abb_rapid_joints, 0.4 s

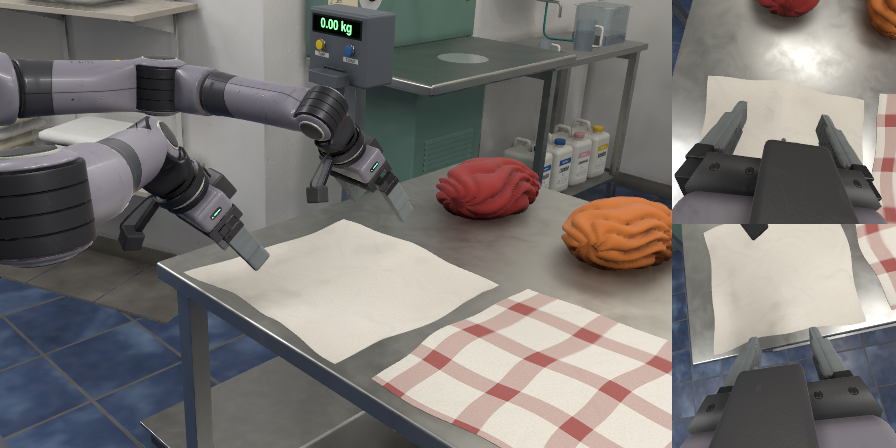R joints 96 -6 -99 87 -117 57 -117, 449 175 965, 45 44 -78, 67 -74 -3, 65. L joints 84 40 -84 70 48 -80 77, 641 388 955, 44 43 -79, 69 -72 -1, 94. Torso joints 366. Camera 589 -759 1403, -1 92 -39, 100 2 2
T_ROB_R: MoveAbsJ [95.6,-5.9,-99.2,86.7,-117.4,57.0,-117.2], vmax, fine, tool0;
T_ROB_R: g_MoveTo 65.0;
T_ROB_L: MoveAbsJ [83.7,39.6,-84.4,70.1,48.0,-80.5,77.1], vmax, fine, tool0;
T_ROB_L: g_MoveTo 94.0;
Set_torso [366.4];

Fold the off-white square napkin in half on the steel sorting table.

T_ROB_R: MoveAbsJ [92.5,-7.0,-101.9,83.3,-124.8,49.1,-119.9], vmax, fine, tool0;
T_ROB_L: MoveAbsJ [82.9,36.2,-84.8,61.7,44.6,-75.0,75.0], vmax, fine, tool0;
